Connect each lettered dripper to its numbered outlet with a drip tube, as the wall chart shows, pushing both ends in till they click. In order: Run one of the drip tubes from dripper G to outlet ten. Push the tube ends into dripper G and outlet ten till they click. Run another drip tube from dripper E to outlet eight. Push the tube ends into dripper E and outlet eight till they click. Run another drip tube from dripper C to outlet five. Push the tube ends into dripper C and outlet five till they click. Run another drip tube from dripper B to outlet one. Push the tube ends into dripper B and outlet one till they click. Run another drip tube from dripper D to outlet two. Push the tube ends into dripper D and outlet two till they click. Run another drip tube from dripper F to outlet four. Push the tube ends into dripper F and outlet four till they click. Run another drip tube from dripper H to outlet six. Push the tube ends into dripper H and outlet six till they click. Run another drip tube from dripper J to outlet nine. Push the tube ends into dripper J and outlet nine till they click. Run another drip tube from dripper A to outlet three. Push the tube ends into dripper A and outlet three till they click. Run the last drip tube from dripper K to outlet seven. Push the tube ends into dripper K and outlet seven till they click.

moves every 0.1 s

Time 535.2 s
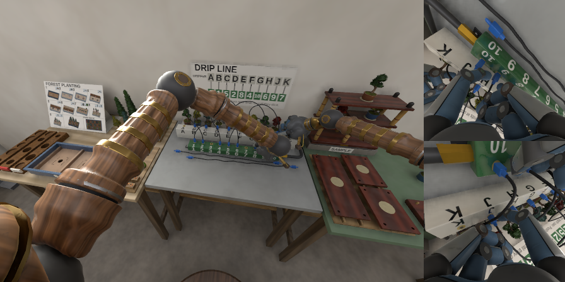C543 R595649431459572556458431559000t500533625i523500679m500473567r477500679e654576294 L571657409514572568485570430000t500467625i522500679m500527567r478500678e473551359

R512481478500499500500e511491483 L484481480500502500500
R513478473499497499500e512490480 L475476476498505501500
R512481474494494495500e505484492 L468479480491510502500e455479505
R508484477488491491500 L466483487485515505500e441488507
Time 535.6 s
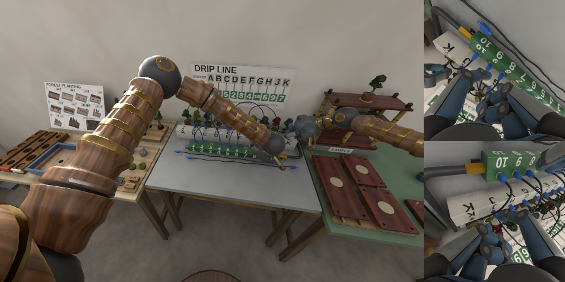C543 R600642421459575552454434559000t500533625i522500679m500473567r477500679e659569287 L562649401518575563478566428000t500467625i522500679m500527567r478500679e460541361

R506487481485490488500t500501495 L462487493482518507500t500499496
R504489482485489487500 L461487495482518507500t500499495
R504492481485489487500 L460489495482518508500t500499496
R504494481486490486500t500502497 L460491497483518510500
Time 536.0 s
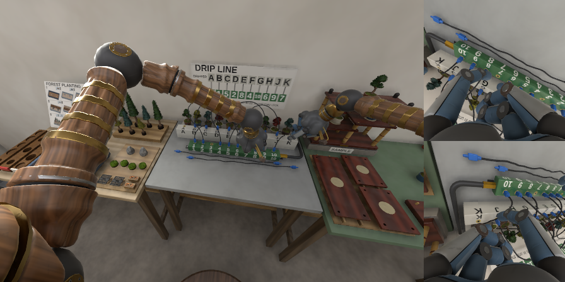C543 R604638412468590529434457562000t500532624i522500679m500473567r477500679e656557292 L546645396522590537452543423000t500467624i522500679m500527567r478500679e438534360

R503496481487490485500 L458492500484518511500t500498497e464514501
R501498482487490485500t500502497e478477525 L455494501484518511500e468523503
R499500483488489484500e476478527 L453497503484518513500
R497501483488489483500 L453499503486518514500
